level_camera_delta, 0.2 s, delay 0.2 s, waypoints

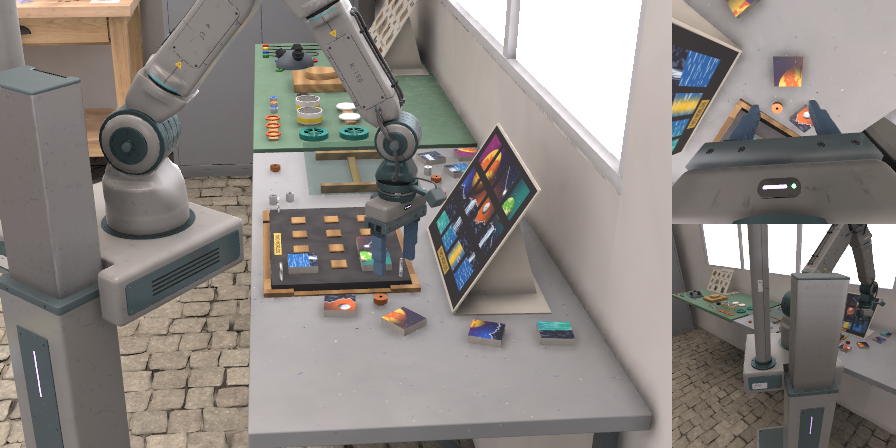R 101 711 1416, 0 100 0, -67 0 -74, 70. Base. Camera 822, 0 41 91, 100 0 0

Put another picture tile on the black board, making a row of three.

R516556472499512500500 B500500500
